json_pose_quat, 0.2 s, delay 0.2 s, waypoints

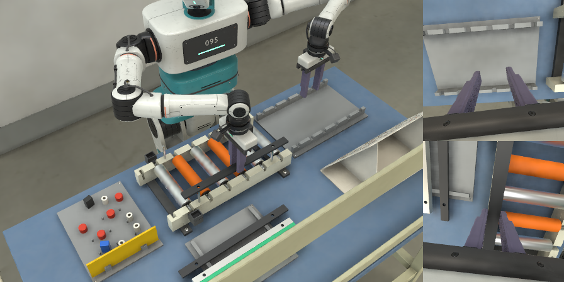R 487 -101 143, 0 0 -100, -100 -9 0, 24. L 331 296 159, 0 0 -100, 16 -99 0, 52. Base. Camera 1257 -589 1248, -60 31 -74, 48 88 -2
{"right": {"position": [0.487, -0.101, 0.143], "rotation": [0.001, -0.738, 0.675, 0.000], "gripper": 0.024}, "left": {"position": [0.331, 0.296, 0.159], "rotation": [0.000, -0.997, -0.081, 0.000], "gripper": 0.052}, "base": [0.000, 0.000, 0.000]}

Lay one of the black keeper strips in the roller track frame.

{"right": {"position": [0.487, -0.101, 0.113], "rotation": [0.004, -0.739, 0.674, 0.006], "gripper": 0.015}, "left": {"rotation": [-0.002, -0.997, -0.082, 0.001]}}
